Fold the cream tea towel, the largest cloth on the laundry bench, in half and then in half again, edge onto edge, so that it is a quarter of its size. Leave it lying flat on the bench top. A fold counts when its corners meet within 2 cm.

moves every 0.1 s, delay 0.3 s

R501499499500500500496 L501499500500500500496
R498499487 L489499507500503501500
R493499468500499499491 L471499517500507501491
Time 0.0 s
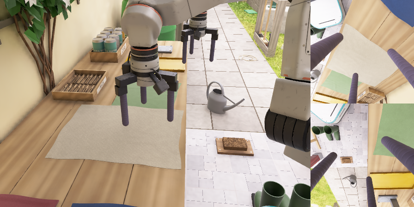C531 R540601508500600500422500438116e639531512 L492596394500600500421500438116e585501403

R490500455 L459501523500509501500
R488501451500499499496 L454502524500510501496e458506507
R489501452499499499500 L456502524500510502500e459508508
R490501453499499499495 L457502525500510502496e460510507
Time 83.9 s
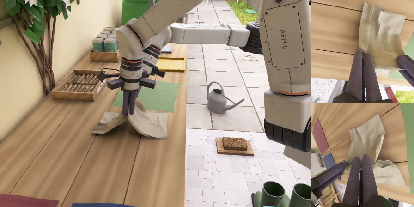C531 R473611451456579456467531589010e597573496 L473613429484599502475494597009e556500383

R481474500500501510500 L480475500501500507500e504501511
R479475501500501514500 L479476501501500507500e499501505
R480479501500500516500 L480479500501500506500e495502502
R481482499500500517500 L481482500501500505500
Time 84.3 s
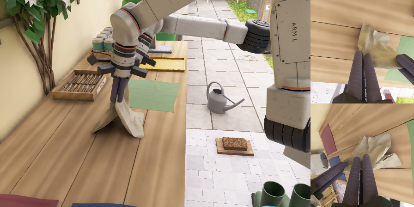C531 R464600451450575457464527589010e592569486 L463601429474596505477489597009e563499389

R482483500500500517500 L482484500501500504500
R484484500500501516500 L483486500500500504500
R490490500500501511500 L490491500
R498495500
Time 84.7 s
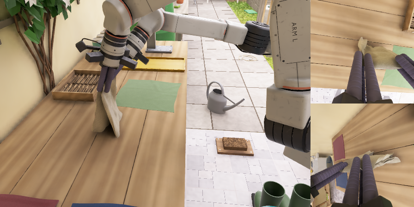C531 R454591451434562457459517589010e593572488 L454593430467594506478486596009e561499389

R502498500
hold
hold
hold
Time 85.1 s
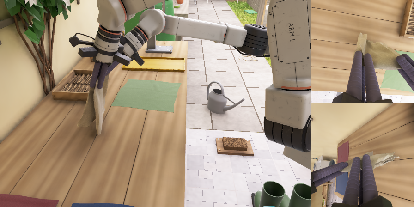C531 R451589451428555458458513590009e593574490 L451591430465593506478485596009e560499389

hold
hold
hold
hold
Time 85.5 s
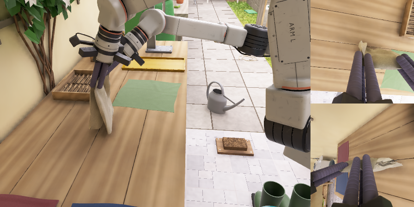C531 R451589451428555458458513590009e593574489 L451591430465593506478485596009e560499389

hold
hold
hold
hold
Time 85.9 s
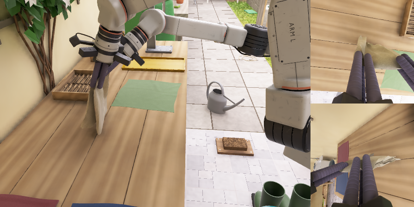C531 R451589451428555458458513590009e593574489 L451591430465593506478485596009e560499389

hold
hold
hold
hold
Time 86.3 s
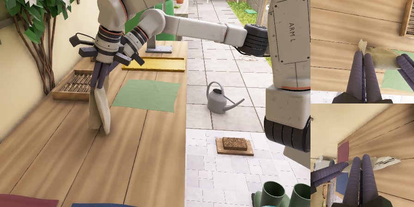C531 R451589451428555458458513590009e593574489 L451591430465593506478485596009e560499389

hold
hold
hold
hold
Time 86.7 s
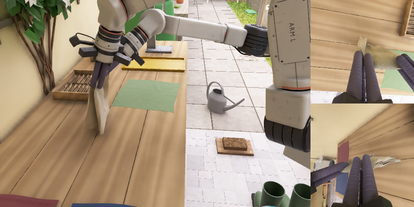C531 R451589451428555458458513590009e593574489 L451591430465593506478485596009e560499389

hold
hold
hold
hold
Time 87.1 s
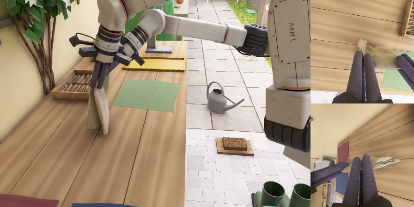C531 R451589451428555458458513590009e593574489 L451591430465593506478485596009e560499389

hold
hold
hold
R503500500 L502499500
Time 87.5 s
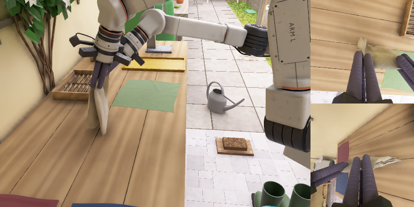C531 R451589451428555458458513590009e593574489 L451591430465593506478485596009e560499389

R507506502499499496500 L506505502
R512512505498499492500 L512512504
R517512506499500489500 L517512506
R521509507499500487500 L520508507500500499500
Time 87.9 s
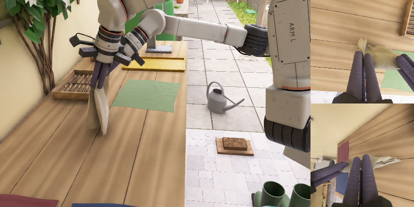C531 R452591452430557457458515589009e593574490 L452592430465593506478485596009e560499389

R525507507500500486500 L524507507501501496500
R527508506500500486500 L526508506501501494500e505500504
R529510504500499488500 L528510504502501493500e509501512
R531512503500499490500 L531511504502501493500e511501514
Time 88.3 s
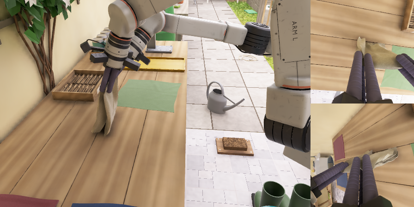C531 R460596455441568456462524589009e594572491 L460597433467594507478486596009e564499390

R530513502 L530513502502500493500e511501513
R529515499500500500500e520504531 L528514499501500494500e509502513
R528518498500500503500e523508533 L528517497500500495500e509502512
R529519496500499504500 L529520496500500496500e510502512
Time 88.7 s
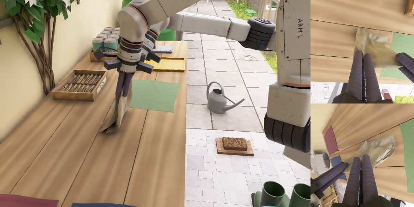C531 R473601456451575456465529589009e600571499 L473603434477597509477485596009e571499395

R529521495500499504500 L529522496500500497500e511503513
R529522495500500505500 L528522495e512504514
R528522495500500505500 L528523495500500499500e512504514
R527523495500499505500 L527523495e510504513
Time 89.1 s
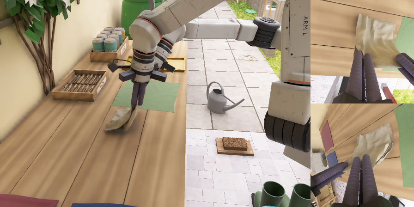C531 R485610455447572456463527589009e611575514 L485612433483598509476487596009e577500400

R524523495500499504500 L524523495e507504510
R522523496499500502500 L522523496e503503507
R519522496 L519521497500500501500e502503506
R518521496 L517520497500500502500e502502506
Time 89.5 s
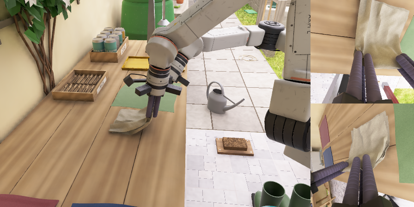C531 R496621452441568456461524589009e621581523 L496623431483598509476487596009e583501404

R516518498 L516518497500500503500e501502505
R513516498 L514516497500500503500e501501504
R509511498 L509510498500501502500
hold
